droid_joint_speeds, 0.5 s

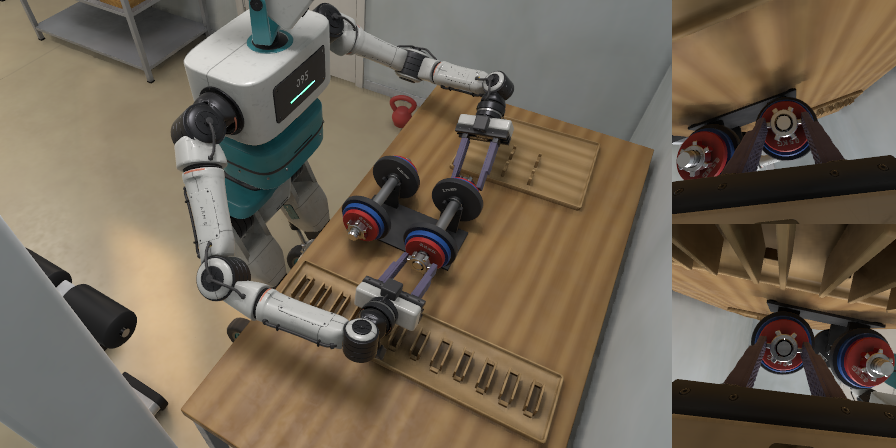R joints 45 40 -34 64 125 -85 92, 538 -166 86, 1 97 -26, -100 -1 -6, 55. L joints 44 41 -32 86 -76 76 -73, 535 121 88, 11 -85 -52, 98 0 21, 55. Torso joints 332. Base. Camera 737 -810 988, -35 55 -76, 86 52 -1

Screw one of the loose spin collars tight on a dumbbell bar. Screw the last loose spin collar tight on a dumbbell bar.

[0.20, -0.12, -0.13, -0.34, 0.04, -0.24, 0.51, 0.64, -0.34, 0.11, 0.17, 0.36, -0.11, -0.42, -0.47, 0.64, 0.000, 0.000, 0.000, 0.000]
